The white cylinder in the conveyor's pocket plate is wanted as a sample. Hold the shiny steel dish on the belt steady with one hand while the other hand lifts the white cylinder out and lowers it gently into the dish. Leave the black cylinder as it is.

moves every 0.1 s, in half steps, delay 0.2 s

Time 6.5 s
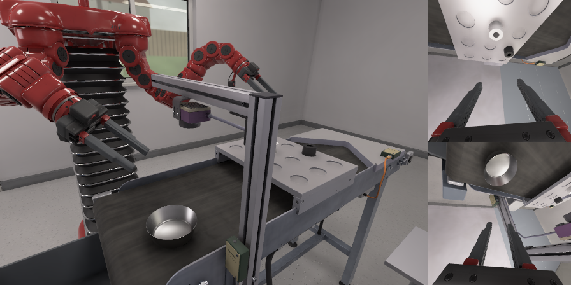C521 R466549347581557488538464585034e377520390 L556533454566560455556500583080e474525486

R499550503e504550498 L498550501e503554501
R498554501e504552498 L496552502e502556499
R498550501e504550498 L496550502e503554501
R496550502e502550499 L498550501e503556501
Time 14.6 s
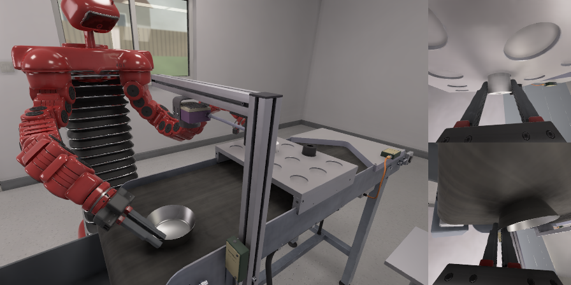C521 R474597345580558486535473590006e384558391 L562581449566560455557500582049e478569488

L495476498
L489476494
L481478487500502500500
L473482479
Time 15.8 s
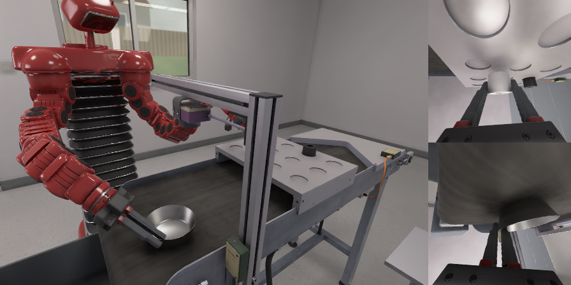C521 R474597345580558486535473590006e384558391 L551575439563560452561499579049e472566480

L445500451500510500500
L442502450500510500500
L439500449500510500500
L438500447500510500500
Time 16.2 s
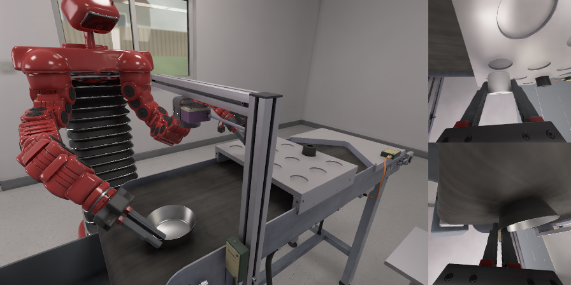C521 R474597345580558486535473590006e384558391 L543575432561560449565500576049e465567473

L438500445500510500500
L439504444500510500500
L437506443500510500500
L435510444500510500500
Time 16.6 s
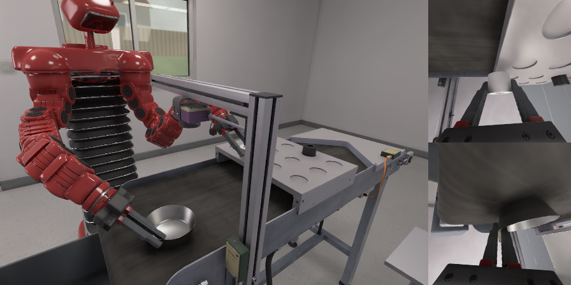C521 R474597345580558486535473590006e384558391 L531576422557560444570500572049e457567467

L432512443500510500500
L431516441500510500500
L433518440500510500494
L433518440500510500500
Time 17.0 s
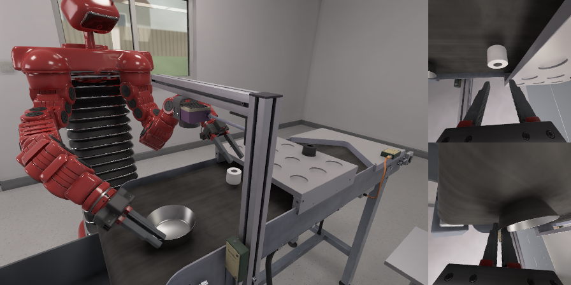C521 R474597345580558486535473590006e384558391 L522577414554560441573500568043e448568462

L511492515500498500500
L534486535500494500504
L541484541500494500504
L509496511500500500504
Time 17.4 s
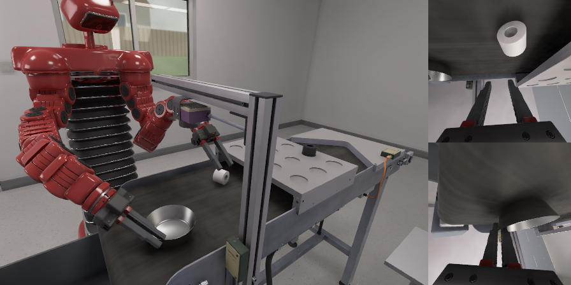C521 R474597345580558486535473590006e384558391 L515579407553560440576500565037e441570459

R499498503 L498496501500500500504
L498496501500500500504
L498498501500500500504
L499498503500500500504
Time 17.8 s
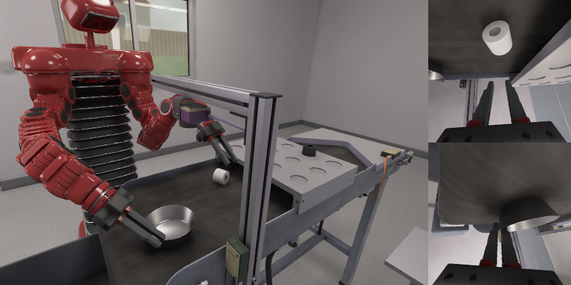C521 R474597345580558486535473590006e384558391 L518579410553560440575500566025e445569460

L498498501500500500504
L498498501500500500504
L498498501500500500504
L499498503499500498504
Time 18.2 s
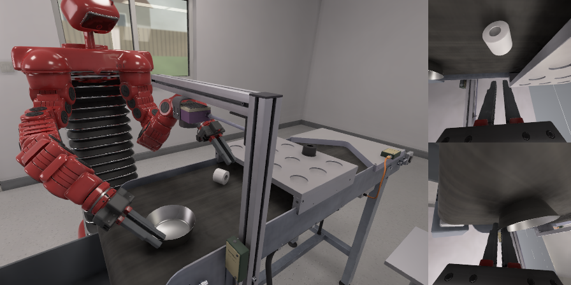C521 R474597345580559486535473590006e384558391 L518579410553560440575500566013e445569460

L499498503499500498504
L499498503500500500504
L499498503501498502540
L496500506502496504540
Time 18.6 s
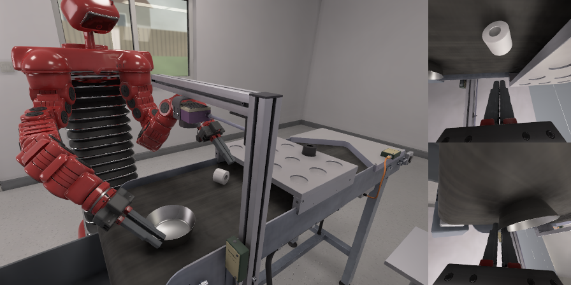C521 R474597345580559486535473590006e384558391 L518579410553560440575500566000e445569460

L493502510502496504540
L491504513504494505540
L491506515505492506540
L490508518506490508500
